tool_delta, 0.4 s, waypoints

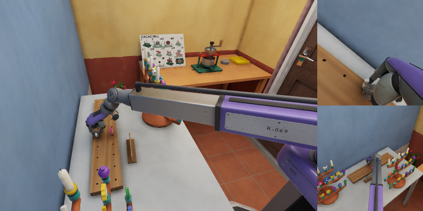R -279 617 581, -3 100 -1, -96 -3 -27, 0, tips 15 37 122, 16 61 122, 7 32 75, -8 29 69, -16 30 59. Base. Camera 1468, 2 60 80, 100 -4 0

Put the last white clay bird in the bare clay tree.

R502496474500499500501t502514494i502487496m500500496r500500495l500501498 B500500500
